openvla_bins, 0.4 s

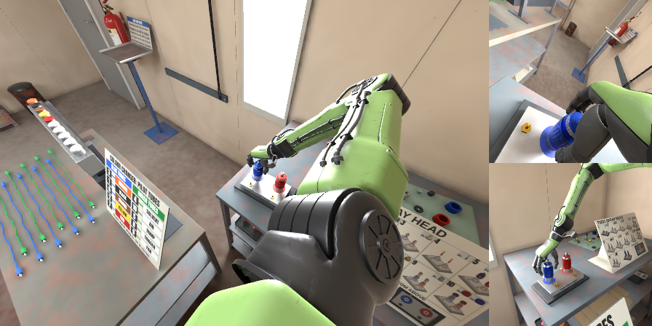R 60 21 832, 0 65 76, -74 -51 44, 57, tips 14 10 124, 24 83 126, 6 83 125, -10 40 66. Base. Head -52 50. Camera 1587, 0 -64 -77

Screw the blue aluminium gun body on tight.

128 127 126 136 99 89 151 128 128 128 128 128 128 128 128 128 128 128 128 128 128 128 128 128
